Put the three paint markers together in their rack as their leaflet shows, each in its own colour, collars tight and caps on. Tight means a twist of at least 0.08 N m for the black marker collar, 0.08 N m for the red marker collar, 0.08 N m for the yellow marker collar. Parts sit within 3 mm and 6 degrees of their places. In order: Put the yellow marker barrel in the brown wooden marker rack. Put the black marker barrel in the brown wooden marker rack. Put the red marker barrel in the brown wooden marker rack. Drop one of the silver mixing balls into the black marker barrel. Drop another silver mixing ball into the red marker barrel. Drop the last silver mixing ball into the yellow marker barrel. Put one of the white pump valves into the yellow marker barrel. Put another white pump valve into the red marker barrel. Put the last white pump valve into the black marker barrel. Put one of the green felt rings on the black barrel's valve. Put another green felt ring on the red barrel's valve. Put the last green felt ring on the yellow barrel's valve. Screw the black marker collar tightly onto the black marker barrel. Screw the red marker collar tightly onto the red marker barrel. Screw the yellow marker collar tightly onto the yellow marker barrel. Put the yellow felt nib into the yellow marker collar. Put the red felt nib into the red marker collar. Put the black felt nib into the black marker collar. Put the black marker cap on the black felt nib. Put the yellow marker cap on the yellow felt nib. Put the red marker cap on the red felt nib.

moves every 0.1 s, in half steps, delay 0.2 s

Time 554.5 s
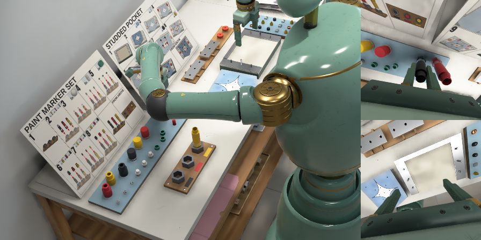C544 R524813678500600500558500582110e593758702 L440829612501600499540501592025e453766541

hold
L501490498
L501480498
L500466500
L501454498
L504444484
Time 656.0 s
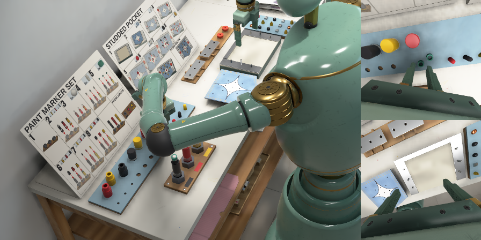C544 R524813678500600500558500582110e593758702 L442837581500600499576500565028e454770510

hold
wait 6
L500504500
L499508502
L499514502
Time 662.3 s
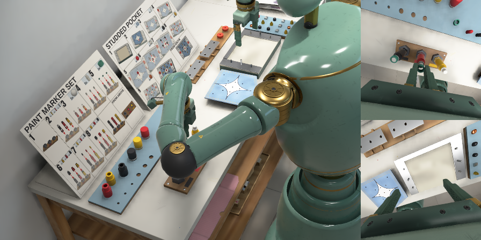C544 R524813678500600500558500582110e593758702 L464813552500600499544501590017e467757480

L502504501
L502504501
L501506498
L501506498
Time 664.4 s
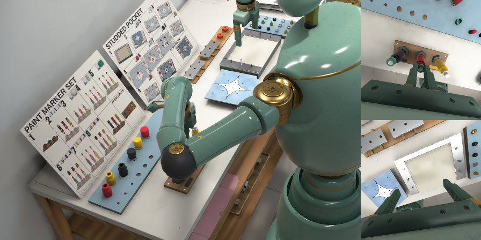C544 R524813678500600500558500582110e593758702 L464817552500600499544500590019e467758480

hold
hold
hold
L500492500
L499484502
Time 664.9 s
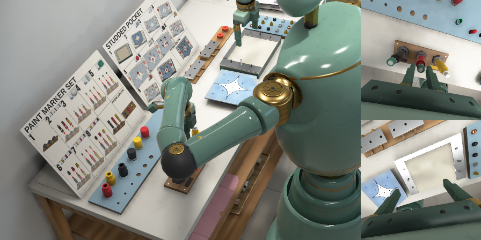C544 R524813678500600500558500582110e593758702 L464817552500600499544500590028e467758480

L497472505
L494466510
L483476530
L470490549
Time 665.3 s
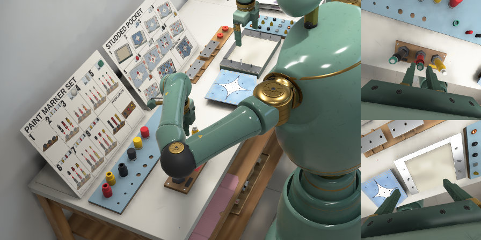C544 R524813678500600500558500582110e593758702 L463812553500600499544500590028e466757481

L460498567e462488568
L457500577
L454498577
L454500577
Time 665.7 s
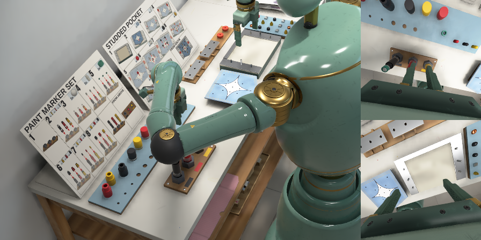C544 R524813678500600500558499582110e592758702 L455811567501600499544501590028e458755495

L455512576
L457528572
L467550555
L479570537
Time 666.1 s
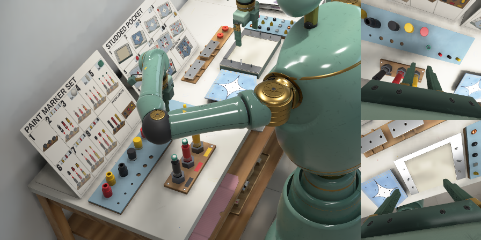C544 R524813678500600500558499582110e592758702 L445814584501600498544501590028e453756512

L489576519
L495570504
L500558500
L501544498
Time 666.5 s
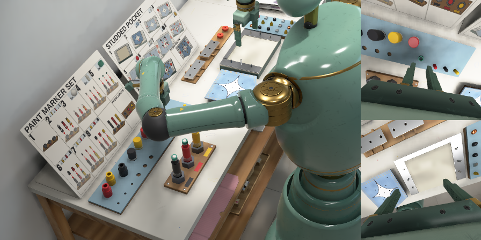C544 R524813678500600500558500582110e592758702 L442829589501600499544501590028e452764518

L501530498
L501520498
hold
hold
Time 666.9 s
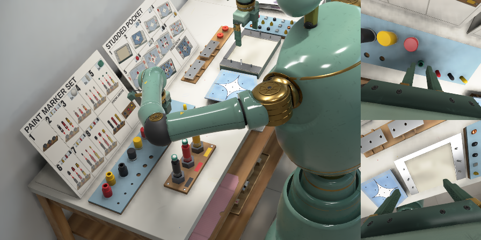C544 R524813678500600500558500582110e593758702 L442837589501600499544501590028e452768519

hold
L500500500
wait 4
L501504498
L500508500
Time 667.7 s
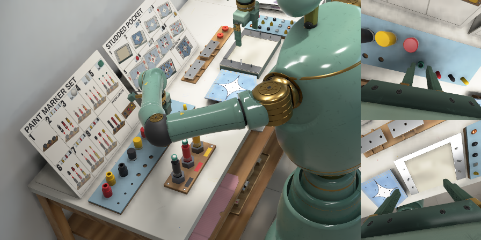C544 R524813678500600500558500582110e593758702 L442837589500600499544500590028e452768519

L500514500
L502520501
L503518499
L501512498
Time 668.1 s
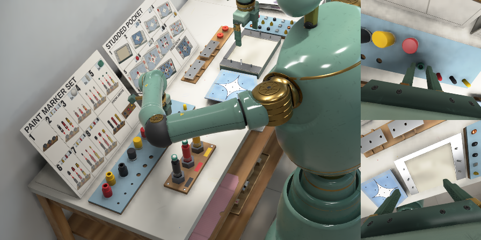C544 R524813678500600500558500582110e593758702 L442841589501600499544500590028e453770519

hold
hold
hold
L502498501500500500472
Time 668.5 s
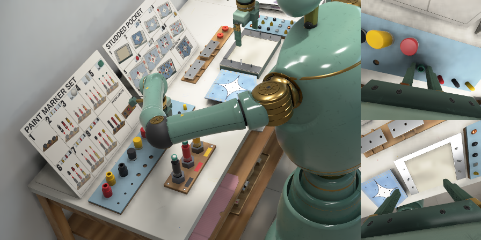C544 R524813678500600500558500582110e593758702 L442842589500600499544501590028e453771519

hold
hold
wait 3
L500492500
L500484500
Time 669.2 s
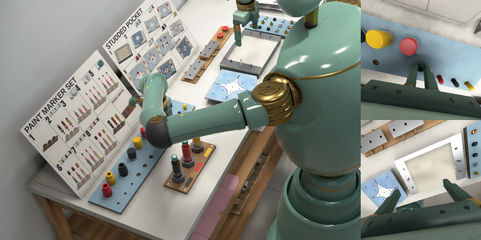C544 R524813678500600500558500582110e593758702 L442842589501600499544501590017e453771519

L501472498
L501460498
L501446498
L501434498
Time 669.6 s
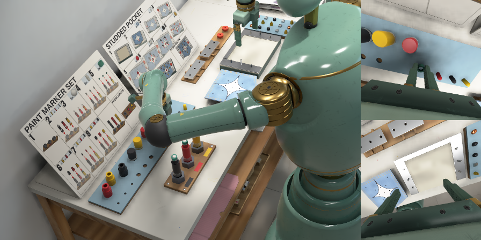C544 R524813678500600500558500582110e593758702 L442836589500600499544500590017e452768518

L501424498
L504418498
L513418493
L525424484
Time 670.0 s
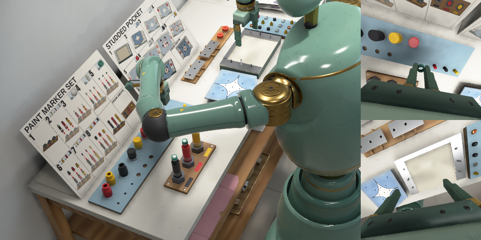C544 R524813678500600500558500582110e593758702 L442820589500600500544500590017e452760517

L542442471
L558460459
L566478452
L570492450
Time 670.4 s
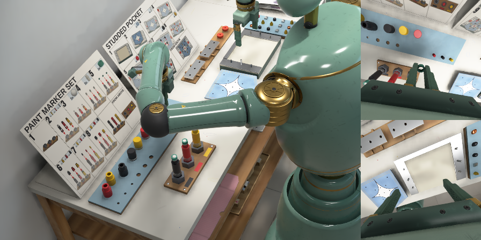C544 R524813678500600500558500582110e593758702 L450807583500600500544500590017e453752510

L569498452
L567502451
L559508457
L548516468
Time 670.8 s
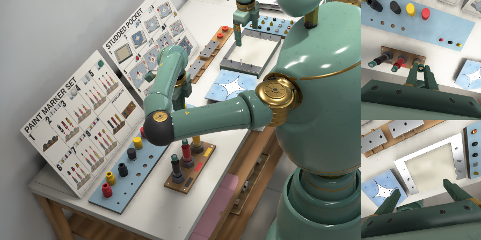C544 R524813678500600500558500582110e593758702 L465806572500600500544500590017e456751500

L530522480
L512526491
L505522496
L503514499
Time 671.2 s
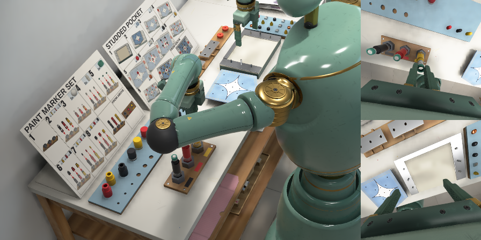C544 R524813678500600500558500582110e593758702 L472811568500600499544501590017e457753497

L503508499
hold
hold
hold
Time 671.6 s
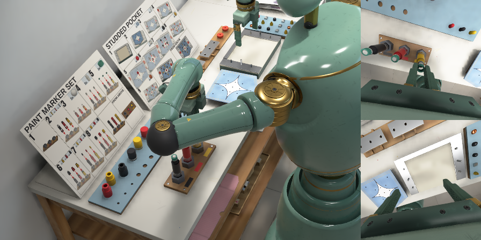C544 R524813678500600500558500582110e593758702 L472813567501600499544501590017e457754497

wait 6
L500502500
L500504500
L501504498
L501504498
L501506498
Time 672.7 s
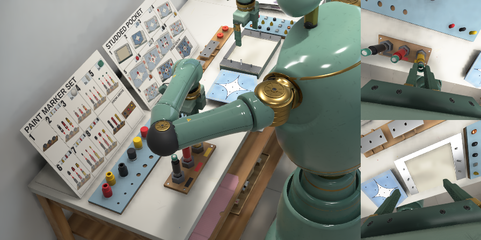C544 R524813678500600500558500582110e593758702 L472814567501600499544501590017e457754497

L500506500
L500506500
L502504501
L502504501
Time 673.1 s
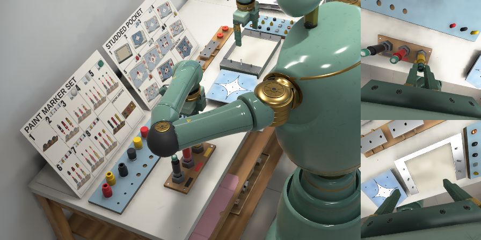C544 R524813678500600500558500582110e593758702 L472815567501600499544501590017e457755497

L500506500
L501506498
L501506498
L501504498
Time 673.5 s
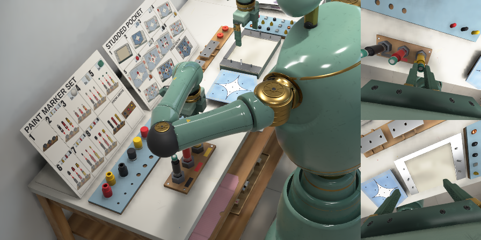C544 R524813678500600500558500582110e593758702 L472816567501600499544501590017e457756497

L500502500
L500502500
hold
hold
hold
